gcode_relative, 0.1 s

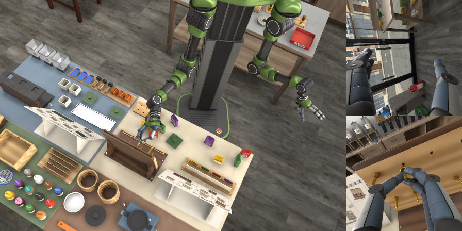R 643 -508 1077, 80 -52 -31, -59 -77 -23, 0, tips 0 -5 144, 12 9 148, -12 2 145. L 443 523 1060, 67 56 -50, -38 -32 -87, 126, tips 0 75 145, 12 -74 147, -12 -74 147. Base. Camera 1331 -445 2602, -49 6 -87, -1 100 8

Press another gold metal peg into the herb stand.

T1 G91 G1 X0.8 Y-2.1 Z0.0 A-0.2 B-0.9 C1.0 S0.0
